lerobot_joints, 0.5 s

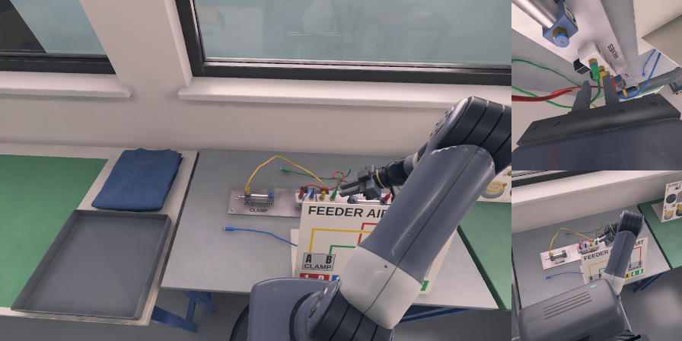R joints 35 54 84 41 67 -132, 483 -133 115, 13 64 -75, -96 27 7, 24. Torso joints 581. Base. Camera 17 157 781, 63 4 -78, 6 -100 0
{"j1.pos": 35.1, "j2.pos": 54.1, "j3.pos": 83.8, "j4.pos": 40.7, "j5.pos": 67.4, "j6.pos": -132.4, "grip.pos": 22, "t1.pos": 580.7, "forward.pos": 0.0, "left.pos": 0.0, "turn_left.pos": 0.0}

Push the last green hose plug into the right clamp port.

{"j1.pos": 31.8, "j2.pos": 48.8, "j3.pos": 81.8, "j4.pos": 39.8, "j5.pos": 73.7, "j6.pos": -94.0, "grip.pos": 36, "t1.pos": 580.7, "forward.pos": 0.0, "left.pos": -0.1, "turn_left.pos": 0.0}
